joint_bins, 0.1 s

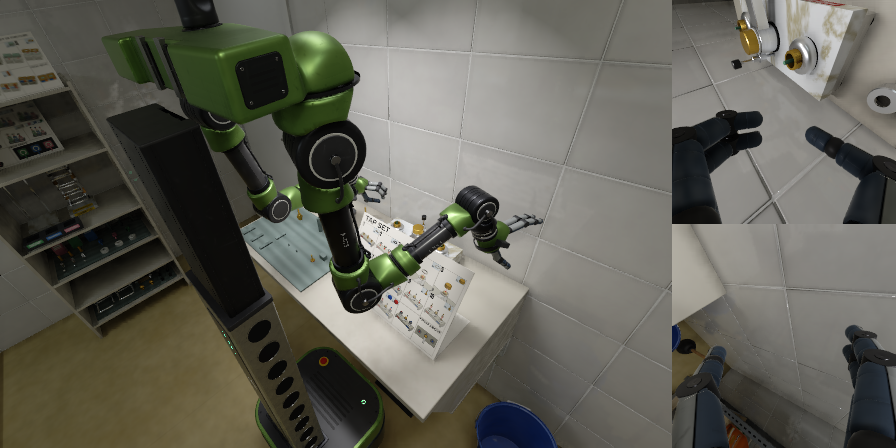R joints 23 -1 120 -6 -99 -5, 539 -436 294, 78 -37 -50, 51 -9 86, 126, tips 0 -75 146, 12 74 147, -12 74 147. L joints 3 7 89 11 -74 -79, 612 124 168, 43 -73 -53, 8 61 -79, 42, tips 0 30 129, 12 -29 131, -12 -29 131. Torso joints 770. Base. Camera -227 -632 939, 48 63 -61, 73 -67 -12

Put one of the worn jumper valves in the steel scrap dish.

128 128 128 128 128 128 255 128 128 128 128 128 128 128 128 128 118 134 123 112 125 118 84 128 128 128 128 128 128 128 128 128 128 128 128 128
